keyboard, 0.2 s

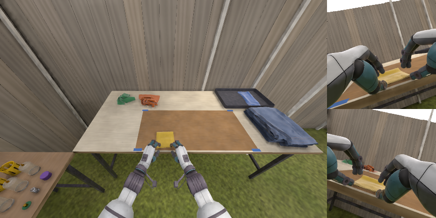R 64 709 374, -37 67 65, 0 -70 72, 24, tips 21 36 153, 30 80 154, 6 80 154. L -39 706 376, 41 65 64, 0 70 -72, 24, tips 21 -36 153, 30 -80 154, 6 -80 154. Base. Head 0 42. Camera 1551, 0 67 74, 100 0 0

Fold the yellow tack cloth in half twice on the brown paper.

R> d1 r1 s9 i1 L> a1 r1 s10 i1
